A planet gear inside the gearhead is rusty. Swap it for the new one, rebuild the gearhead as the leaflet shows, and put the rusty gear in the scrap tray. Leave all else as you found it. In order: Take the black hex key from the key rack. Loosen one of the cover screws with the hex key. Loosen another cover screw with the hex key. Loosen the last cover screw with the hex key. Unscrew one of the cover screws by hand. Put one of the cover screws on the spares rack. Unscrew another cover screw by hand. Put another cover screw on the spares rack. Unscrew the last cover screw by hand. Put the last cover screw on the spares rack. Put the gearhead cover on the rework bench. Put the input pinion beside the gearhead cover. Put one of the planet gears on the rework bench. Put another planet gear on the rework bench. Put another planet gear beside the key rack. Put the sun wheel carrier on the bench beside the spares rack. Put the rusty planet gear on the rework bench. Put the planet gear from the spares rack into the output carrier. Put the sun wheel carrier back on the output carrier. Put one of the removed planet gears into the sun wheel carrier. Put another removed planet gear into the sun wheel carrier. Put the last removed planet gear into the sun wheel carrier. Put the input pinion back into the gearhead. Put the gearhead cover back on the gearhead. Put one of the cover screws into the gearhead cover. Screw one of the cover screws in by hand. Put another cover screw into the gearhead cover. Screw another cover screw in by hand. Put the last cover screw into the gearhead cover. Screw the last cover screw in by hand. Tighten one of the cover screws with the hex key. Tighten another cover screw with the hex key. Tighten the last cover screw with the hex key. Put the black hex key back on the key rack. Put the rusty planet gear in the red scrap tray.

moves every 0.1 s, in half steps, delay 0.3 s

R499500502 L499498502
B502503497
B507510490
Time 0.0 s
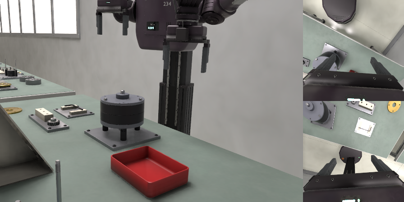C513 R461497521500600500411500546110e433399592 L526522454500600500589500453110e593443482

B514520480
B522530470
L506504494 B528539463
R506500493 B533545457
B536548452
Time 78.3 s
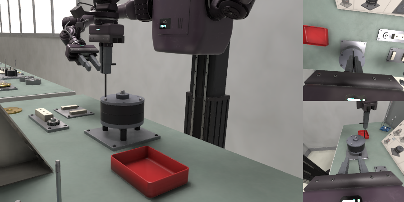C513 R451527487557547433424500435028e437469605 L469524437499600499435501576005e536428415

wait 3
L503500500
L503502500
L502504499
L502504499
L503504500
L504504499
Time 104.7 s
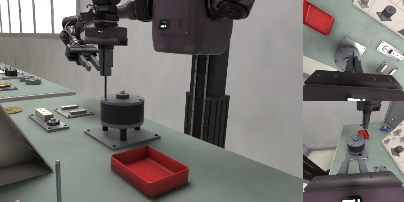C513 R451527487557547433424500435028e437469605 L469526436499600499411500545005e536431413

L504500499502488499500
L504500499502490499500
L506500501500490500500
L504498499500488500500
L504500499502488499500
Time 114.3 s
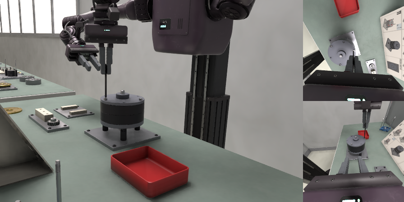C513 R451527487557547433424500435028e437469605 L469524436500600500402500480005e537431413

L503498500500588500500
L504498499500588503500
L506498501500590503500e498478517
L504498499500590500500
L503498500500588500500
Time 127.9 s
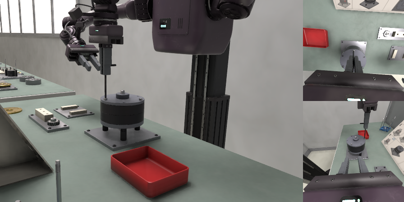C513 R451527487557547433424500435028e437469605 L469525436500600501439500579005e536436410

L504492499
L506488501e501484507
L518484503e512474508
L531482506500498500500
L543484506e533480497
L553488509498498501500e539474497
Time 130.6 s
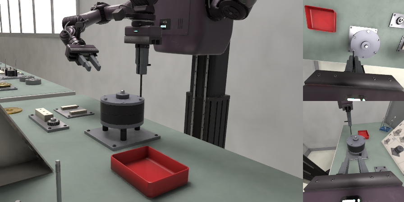C513 R451527487557547433424500435028e437469605 L494524441500600500434500575005e556430407

hold
hold
L503498500
hold
L503496500
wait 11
L503500500
L503502500
L503504500
hold
L503502500
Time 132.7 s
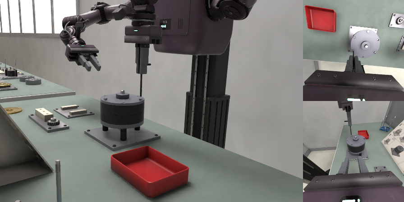C513 R451527487557547433424500435028e437469605 L494524441500600500434500576005e556430407

L503502500
L503502500
L503502500
L504502499
L504502499
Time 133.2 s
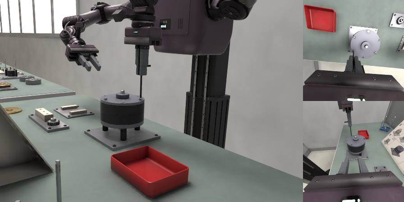C513 R451527487557547433424500435028e437469605 L494525441500600500434500575005e555431406

L503502500
L504504502
hold
L504500502
L503500500
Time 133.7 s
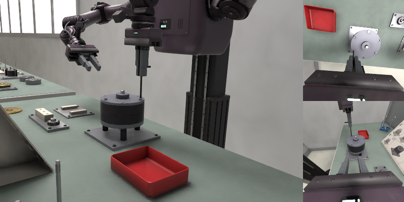C513 R451527487557547433424500435028e437469605 L494525441500600500434500575005e555431406

hold
L503502500
hold
hold
L503498500
hold
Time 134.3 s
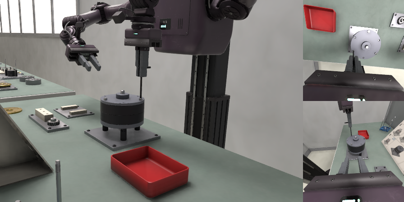C513 R451527487557547433424500435028e437469605 L494526441500600500434500575005e555431406

hold
hold
hold
L503500500
L503502500
L503504500
hold
hold
hold
L502502499
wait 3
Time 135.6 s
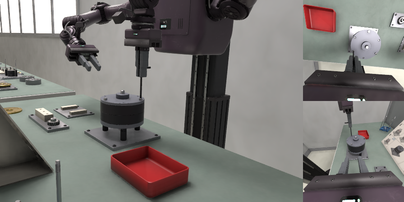C513 R451527487557547433424500435028e437469605 L494526441500600500434500575005e555431406

L503504500
hold
L503502500
hold
hold
L504502502
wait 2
L503504500
hold
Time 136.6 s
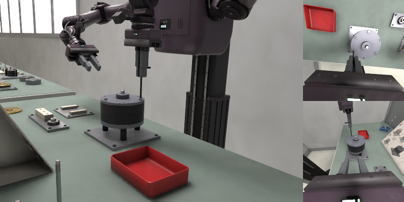C513 R451527487557547433424500435028e437469605 L494526441500600500434500575005e555431406

L503502500
hold
hold
L501502502
hold
L503504500
hold
L503502500
hold
L504502499
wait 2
L504504499
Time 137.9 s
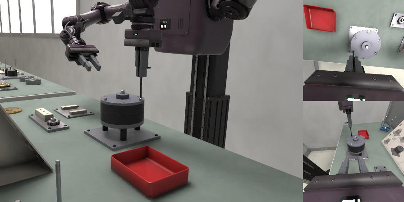C513 R451527487557547433424500435028e437469605 L494526441500600500434500575005e555432406

hold
L503502500
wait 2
L503504500
hold
L503502500
hold
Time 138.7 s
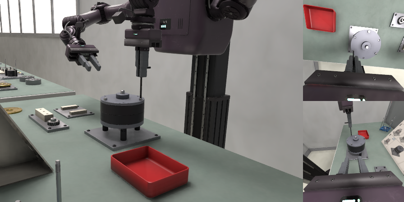C513 R451527487557547433424500435028e437469605 L494526441500600500434500575005e555432406

hold
L503498500
L503496500498500501500
L503494500497500500500
L503492500497500500500
L501494502497500500500
hold
L504498502498500501500
hold
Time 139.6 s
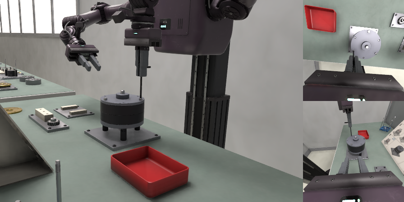C513 R451527487557547433424500435028e437469605 L494525441500600499434501575005e554431406

L504500499
hold
hold
hold
hold
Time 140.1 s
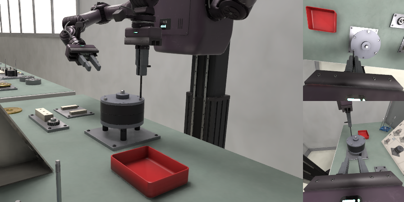C513 R451527487557547433424500435028e437469605 L494525441500600497434502575005e554431407

hold
hold
L503498500
hold
L501498502
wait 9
L506500501
hold
hold
L503498500
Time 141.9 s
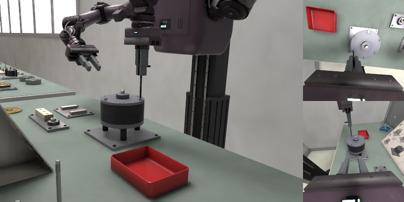C513 R451527487557547433424500435028e437469605 L494525441500600498434502575005e554431407

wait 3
L503500500
L503502500
L503504500
L503504500
L503504500
hold
hold
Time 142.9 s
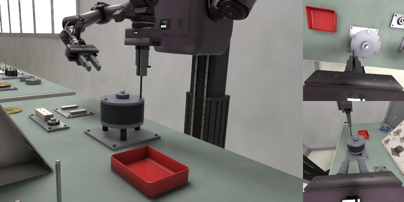C513 R451527487557547433424500435028e437469605 L494525441500600497434502575005e554431407

L503502500
hold
L503502500
hold
hold
L503500500
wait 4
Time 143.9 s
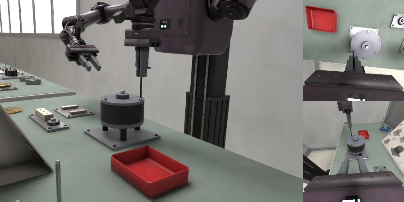C513 R451527487557547433424500435028e437469605 L494526441500600497434502575005e554431407

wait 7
L503502500
hold
L503502500500496500500
L503502500500490500500
L503502500500486500500
L503504500500484500500
L503502500500484500500
L504502499501484502500
L504502499501482502500
